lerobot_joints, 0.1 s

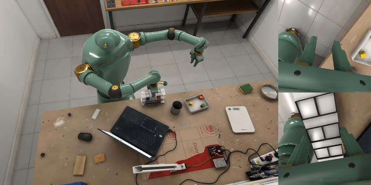R joints 115 -3 -98 81 -109 99 -4, 483 83 898, 0 1 -100, 83 -56 0, 57. L joints 106 62 -72 74 139 -140 -43, 553 484 980, 0 0 -100, 95 -30 0, 31. Torso joints 207. Base. Camera 917 -484 2036, -38 37 -85, 69 72 0
{"right_j1.pos": 114.8, "right_j2.pos": -2.6, "right_j3.pos": -98.4, "right_j4.pos": 81.1, "right_j5.pos": -108.9, "right_j6.pos": 99.3, "right_j7.pos": -3.9, "right_grip.pos": 52, "left_j1.pos": 106.1, "left_j2.pos": 62.3, "left_j3.pos": -72.1, "left_j4.pos": 73.5, "left_j5.pos": 139.0, "left_j6.pos": -139.9, "left_j7.pos": -42.9, "left_grip.pos": 28, "t1.pos": 207.3, "forward.pos": 0.0, "left.pos": 0.0, "turn_left.pos": 0.0}

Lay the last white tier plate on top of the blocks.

{"right_j1.pos": 114.5, "right_j2.pos": -2.7, "right_j3.pos": -98.5, "right_j4.pos": 81.2, "right_j5.pos": -109.1, "right_j6.pos": 99.0, "right_j7.pos": -3.6, "right_grip.pos": 43, "left_j1.pos": 106.1, "left_j2.pos": 62.3, "left_j3.pos": -72.1, "left_j4.pos": 73.5, "left_j5.pos": 139.0, "left_j6.pos": -139.9, "left_j7.pos": -42.9, "left_grip.pos": 28, "t1.pos": 207.4, "forward.pos": 0.0, "left.pos": 0.0, "turn_left.pos": 0.0}
